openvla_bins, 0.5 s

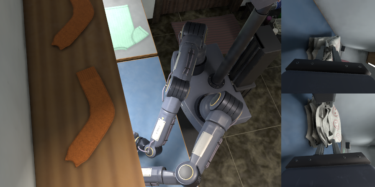R -125 207 1431, -83 -25 51, -19 -72 -66, 25. L -239 268 1393, -63 -43 65, -19 -73 -66, 25. Base. Camera 1450, 7 -44 -90

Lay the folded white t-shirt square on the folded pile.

132 131 125 128 128 128 59 132 132 126 128 128 128 59 128 128 128
